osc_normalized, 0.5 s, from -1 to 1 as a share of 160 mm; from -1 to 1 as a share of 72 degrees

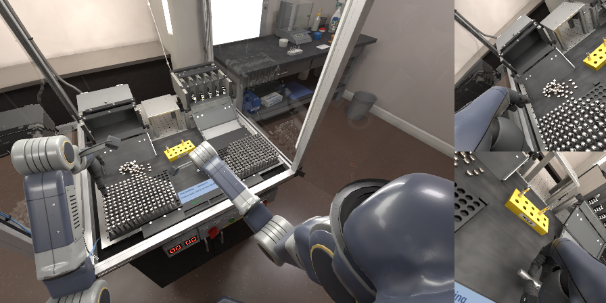R 594 -197 20, -1 -17 -99, 100 -7 0, 0, tips 17 35 106, 19 55 108, 7 43 67, -10 41 60, -22 41 55. L 582 114 190, 0 0 -100, -100 0 0, 96, tips 15 12 123, 21 -106 124, 4 -106 125, -13 -107 122, -28 -104 102. Camera 104 -39 658, 60 -33 -73, -48 -88 0

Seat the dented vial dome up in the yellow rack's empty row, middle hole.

[0.003, 0.051, -0.019, 0.000, -0.006, -0.265, 1.00, 0.000, 0.000, 0.000, 0.000, 0.000, 0.000, 0.000, 0.000, 0.000, 0.000, 0.000, 0.000, 0.000, 0.000, 0.000, 0.000, 0.000, 0.000, 0.000, 0.000, 0.000, -1.00, 0.000, 0.000, 0.000, 0.000, 0.000, 0.000, 0.000, 0.000, 0.000, 0.000, 0.000, 0.000, 0.000, 0.000, 0.000]
